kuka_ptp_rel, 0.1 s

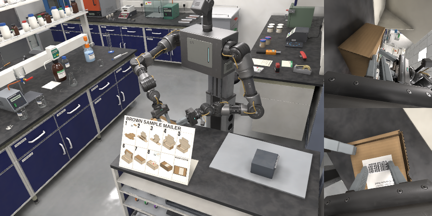R joints 76 7 -92 78 -63 -2 66, 520 45 974, -5 38 -92, 100 4 -3, 52. L joints -3 26 -49 120 26 -26 -80, 463 102 976, 89 -40 -23, 21 -8 97, 9. Torso joints 874. Base. Camera 1415 1117 1995, -53 -65 -54, -73 68 -9

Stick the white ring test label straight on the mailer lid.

R: PTP_REL {A1 -0.01, A2 0.65, A3 0.06, A4 0.43, A5 -0.05, A6 0.05, A7 -0.21}
R: GRIP(54.5)
L: GRIP(10.0)
